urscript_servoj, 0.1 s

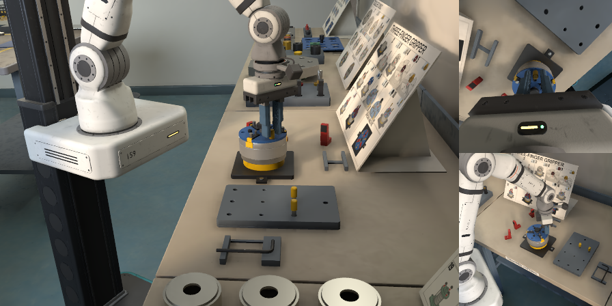R joints -10 21 121 -1 38 34, 494 79 106, 1 0 -100, -39 -92 0, 20. Torso joints 524. Base. Camera 981 -771 468, -53 75 -39, 83 56 -5
servoj([-0.1822, 0.3637, 2.1035, -0.0088, 0.6636, 0.5894])
rq_move(210)
set_torso([0.524])
set_base([0.000, 0.000, 0.0000])

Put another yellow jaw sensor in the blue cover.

servoj([-0.1822, 0.3440, 2.0953, -0.0085, 0.6911, 0.5890])
set_base([0.000, 0.000, -0.0001])
